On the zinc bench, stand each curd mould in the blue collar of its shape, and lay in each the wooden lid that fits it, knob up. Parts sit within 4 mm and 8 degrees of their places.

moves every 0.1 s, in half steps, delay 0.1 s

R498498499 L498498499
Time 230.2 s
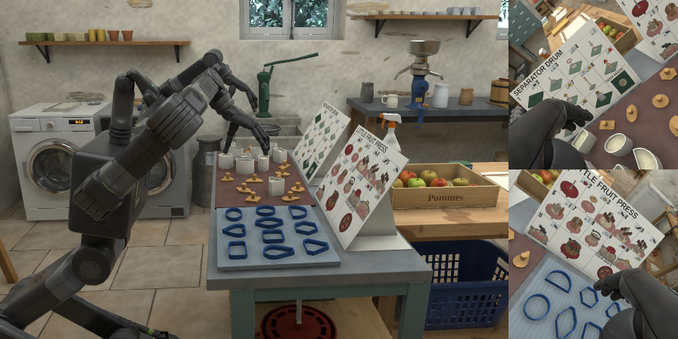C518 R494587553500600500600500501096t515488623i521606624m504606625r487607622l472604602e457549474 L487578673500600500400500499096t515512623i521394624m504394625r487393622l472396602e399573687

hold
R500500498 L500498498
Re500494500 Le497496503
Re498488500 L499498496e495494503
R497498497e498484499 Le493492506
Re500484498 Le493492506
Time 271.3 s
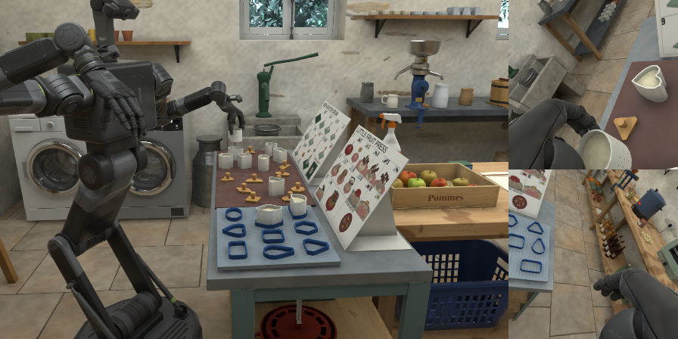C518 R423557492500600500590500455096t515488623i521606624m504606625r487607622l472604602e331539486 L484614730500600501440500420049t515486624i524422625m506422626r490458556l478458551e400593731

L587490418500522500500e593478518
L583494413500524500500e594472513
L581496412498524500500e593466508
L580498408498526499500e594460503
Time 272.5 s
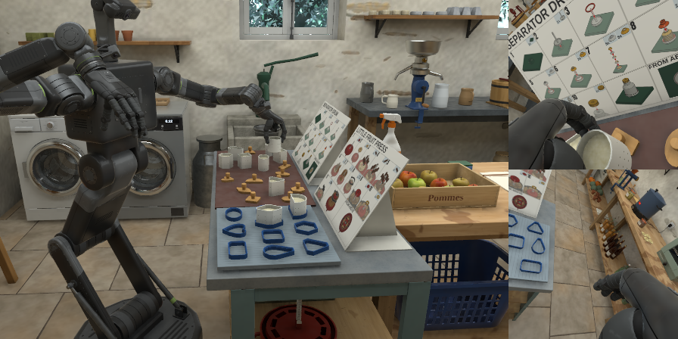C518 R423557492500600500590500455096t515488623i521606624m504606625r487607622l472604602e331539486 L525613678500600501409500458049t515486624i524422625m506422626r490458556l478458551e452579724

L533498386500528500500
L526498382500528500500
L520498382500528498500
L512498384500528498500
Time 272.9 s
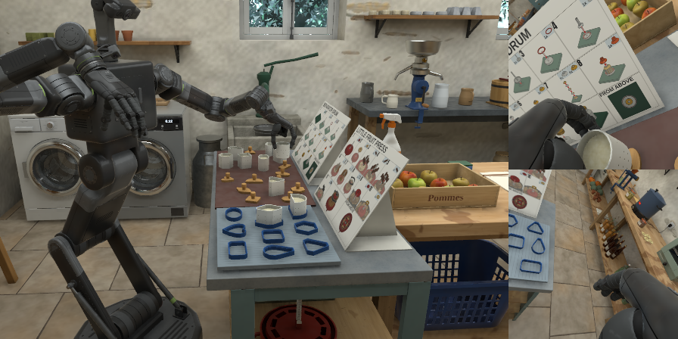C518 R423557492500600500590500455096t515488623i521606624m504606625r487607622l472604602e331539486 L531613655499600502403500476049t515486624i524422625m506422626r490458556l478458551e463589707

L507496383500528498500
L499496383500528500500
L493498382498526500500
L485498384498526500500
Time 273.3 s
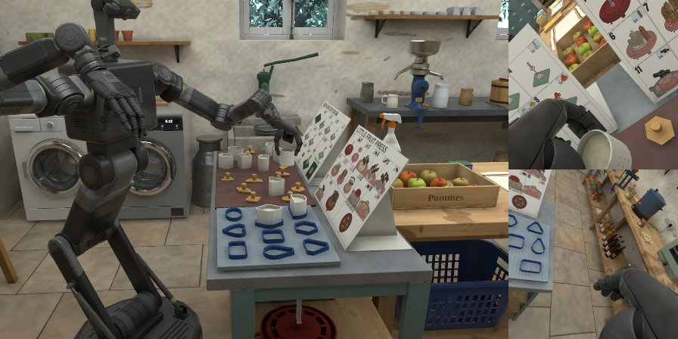C518 R423557492500600500590500455096t515488623i521606624m504606625r487607622l472604602e331539486 L532613630500600502400500496049t515486624i524422625m506422626r490458556l478458551e470593690

L479498386500526498500e523506428
L474498387500526498500
L469498386500524498500
L463498388498524500500
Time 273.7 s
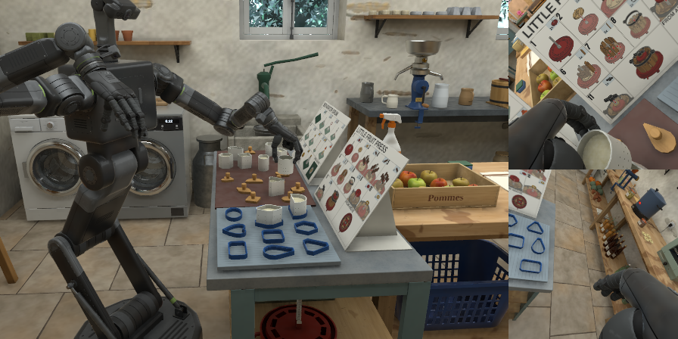C518 R423557491500600500590500455096t515488623i521606624m504606625r487607622l472604602e331539486 L527613604501600502401501516049t515486624i524422625m506422626r490458556l478458551e474594675

L460498390500524500500t502480497r500499499
L457504393500522500500
L455508394500522498500
L453516403498520500500e494502435
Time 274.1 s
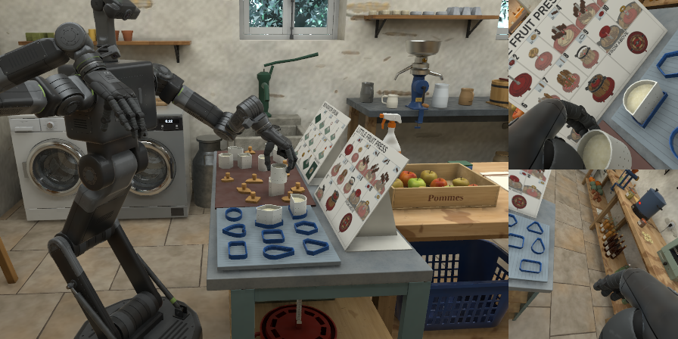C518 R423557491500600500590500455096t515488623i521606624m504606625r487607622l472604602e331539486 L520614583501600502404500530049t515486624i524422625m506422626r490457556l478458551e475595659

L456524414498520500500e485510442
L465534435498514500500e478518454
L472544454500510500500
L484540477
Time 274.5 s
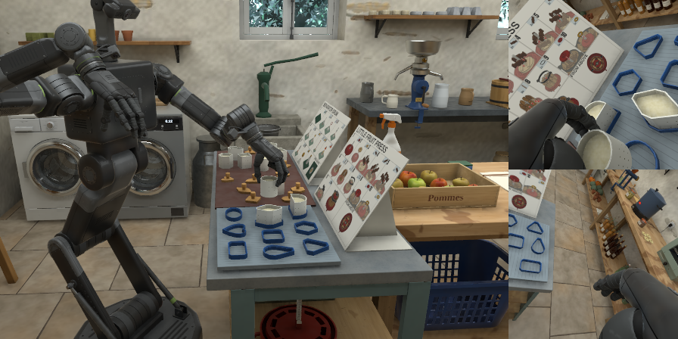C518 R423557491500600500590500455096t515488623i521606624m504606625r487607622l472604602e331539486 L512620567501600502409500541049t515486624i524422625m506422626r490457556l478458551e471598649

L492534494498502499500
L499520502
hold
hold
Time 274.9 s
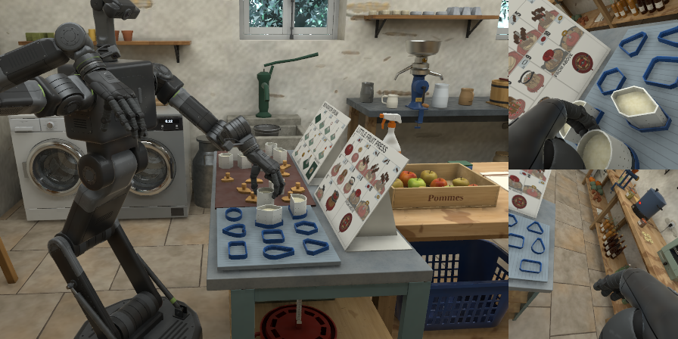C518 R423557491500600500590500455096t515488623i521606624m504606625r487607622l472604602e331539486 L510626564502600501409501542049t515486624i524422625m506422626r490457556l478458551e470600649

hold
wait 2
L497496505
L498496507
hold
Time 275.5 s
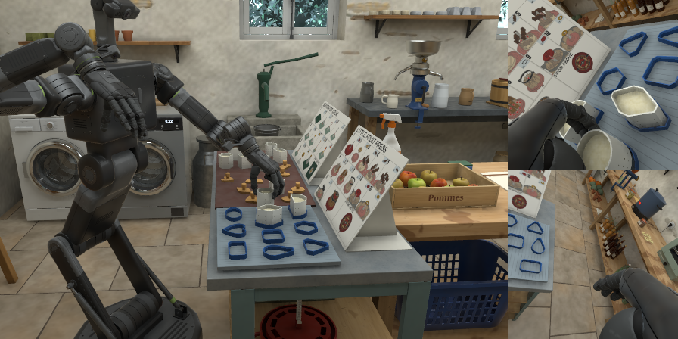C518 R423557491500600500590500455096t515488623i521606624m504606625r487607622l472604602e331539486 L510626565502600501409501542049t515486624i524422625m506422626r490457556l478458551e469600649

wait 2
L501500504
L501504504502502500500
L501508504
L501512504
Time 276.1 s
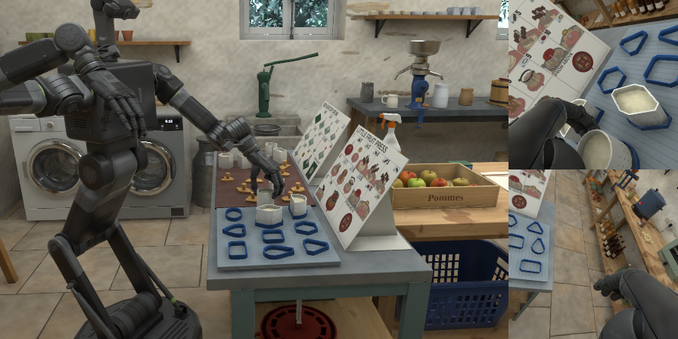C518 R423557491500600500590500455096t515488623i521606624m504606625r487607622l472604602e331539486 L510627565502600502410501543049t515486624i524422625m506422626r490457556l478458551e469600650

L499516502
L499516502
L499512502
L500510502
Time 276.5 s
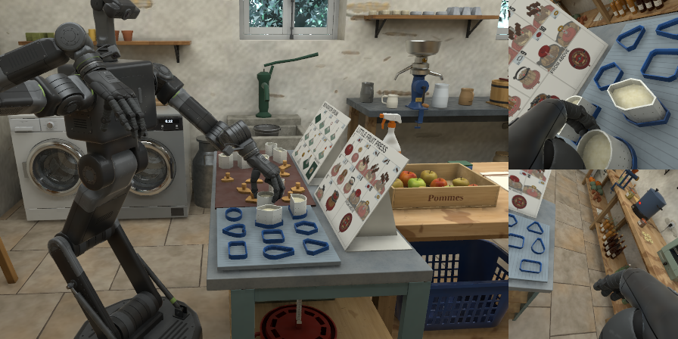C518 R423557491500600500590500455096t515488623i521606624m504606625r487607622l472604602e331539486 L510631565502600502410501543049t515486624i524422625m506422626r490457556l478458551e468601650

hold
hold
hold
L499498502t501490499i499505500m500505499
Lt500501500i500501500m500501500
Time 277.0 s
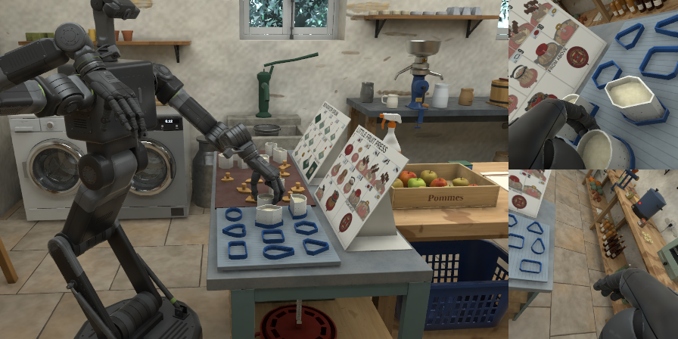C518 R423557491500600500590500455096t515488623i521606624m504606625r487607622l472604602e331539486 L510632565502600502410501543049t515486624i524422625m506422626r490457556l478458551e468602650

Li500499500m500499500
Lt500501500i500498500m500498500
Lt500501500i500497500m500497500
Lt500502500i500497500m500497500
Lt500503500i500497500m500497500
Lt500501500r500501502l500501501
